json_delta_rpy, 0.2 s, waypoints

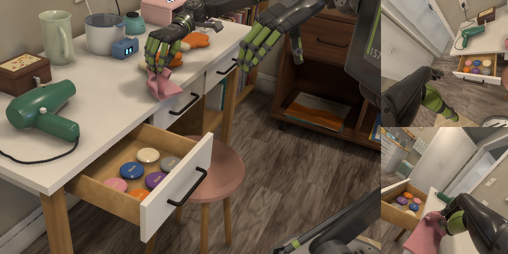R 485 -438 195, 40 33 -85, 66 54 52, 1, tips 15 33 124, 22 50 125, 3 49 127, -13 47 122, -28 49 109. L 359 -50 384, 0 0 -100, -100 0 0, 96, tips 15 12 123, 21 -106 124, 4 -106 125, -13 -107 122, -28 -104 102. Camera 728 600 706, -26 -79 -55, -96 28 5

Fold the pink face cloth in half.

{"right": {"position": {"x": -0.2, "y": 0.1, "z": 0.1}, "rotation": {"roll": -0.1, "pitch": 0.0, "yaw": 0.0}, "grip": 0.00, "thumb": {"thumb_x": 1.2, "thumb_y": 15.7, "thumb_z": -4.9}, "index": {"index_x": -2.1, "index_y": -9.9, "index_z": -4.1}, "middle": {"middle_x": 1.7, "middle_y": -6.1, "middle_z": -3.3}, "ring": {"ring_x": 0.0, "ring_y": 0.3, "ring_z": -0.1}, "little": {"little_x": 0.1, "little_y": 0.0, "little_z": 0.0}}, "left": {"position": {"x": -0.3, "y": 0.0, "z": 0.4}, "rotation": {"roll": -0.1, "pitch": -0.1, "yaw": 0.0}}}
